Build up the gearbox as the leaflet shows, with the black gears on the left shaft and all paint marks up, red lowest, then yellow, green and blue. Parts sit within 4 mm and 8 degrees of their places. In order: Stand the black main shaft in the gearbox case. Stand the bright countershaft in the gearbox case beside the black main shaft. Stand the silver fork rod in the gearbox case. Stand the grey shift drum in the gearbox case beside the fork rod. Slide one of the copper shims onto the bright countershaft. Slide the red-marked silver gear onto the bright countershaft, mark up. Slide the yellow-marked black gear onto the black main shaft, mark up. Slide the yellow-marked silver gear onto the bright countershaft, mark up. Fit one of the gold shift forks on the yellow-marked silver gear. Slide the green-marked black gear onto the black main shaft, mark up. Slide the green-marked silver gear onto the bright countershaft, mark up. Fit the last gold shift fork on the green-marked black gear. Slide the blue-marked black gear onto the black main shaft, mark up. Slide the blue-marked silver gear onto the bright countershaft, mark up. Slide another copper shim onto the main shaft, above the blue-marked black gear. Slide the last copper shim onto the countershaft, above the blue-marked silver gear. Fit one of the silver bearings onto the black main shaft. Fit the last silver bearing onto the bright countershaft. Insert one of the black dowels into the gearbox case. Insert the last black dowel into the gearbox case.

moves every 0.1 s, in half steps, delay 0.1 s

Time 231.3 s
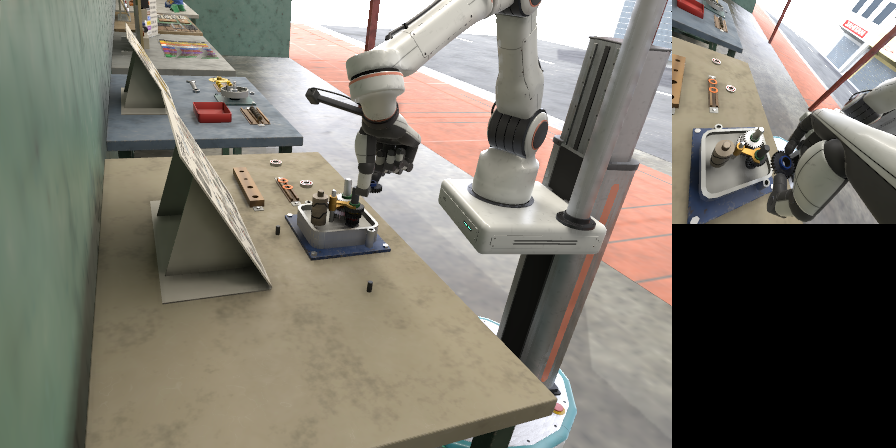C527 R530600489501600504540495592025t524535655i524598657m509564589r485560580l469559572e590500520

R472506543504510499500
R489520518
R498518507
hold
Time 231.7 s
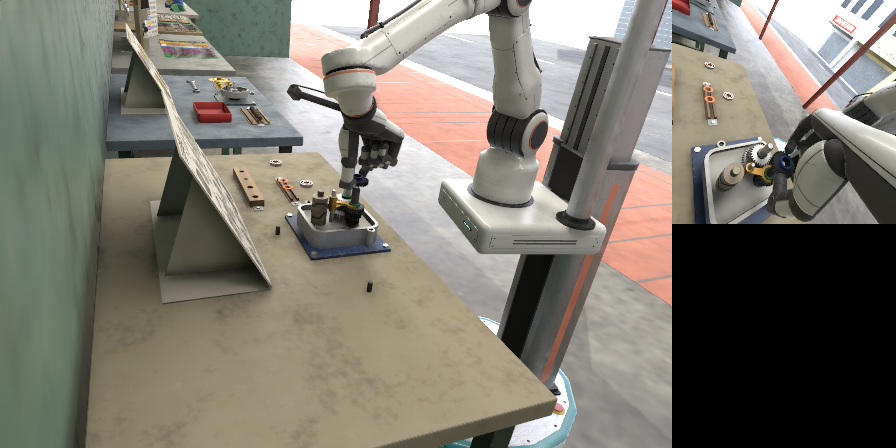C527 R524602498504600506546493588025t524535655i524598657m509564589r485560580l469559572e586501522

hold
hold
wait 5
R503502501502502499500
R502506499501502497500
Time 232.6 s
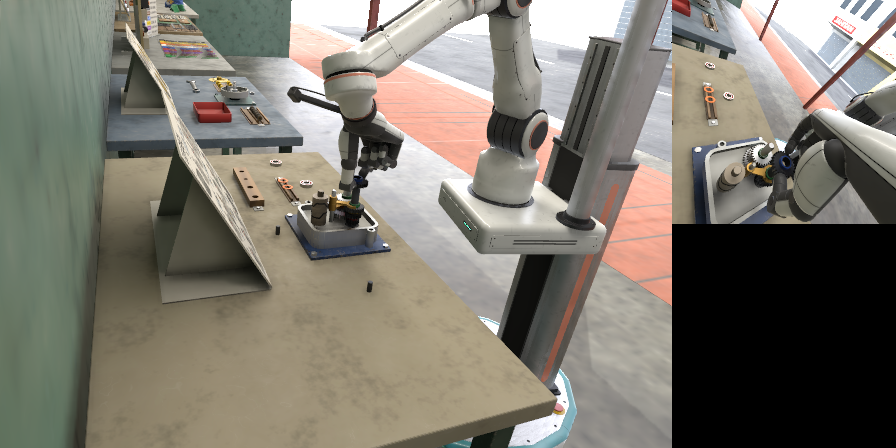C527 R524602498503600506546493588025t524535655i524598657m509564589r485560580l469559572e586501521

R502512499501500497500
R503514501
R503522503
R501526504
